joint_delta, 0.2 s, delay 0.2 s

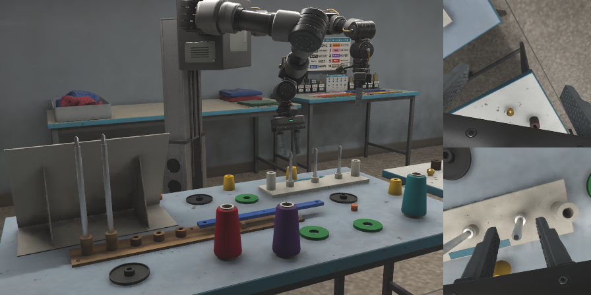R joints 83 7 -129 119 -72 -29 73, 375 -174 144, 17 -20 -97, -76 -66 0, 45. L joints 91 31 -102 85 -78 2 144, 573 263 273, 0 0 -100, 0 100 0, 110. Torso joints 881. Camera 649 -1589 485, -34 91 -22, 94 35 -2

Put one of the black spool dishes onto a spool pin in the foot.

R553526511486505515373500 L497499499497503498498500 T503
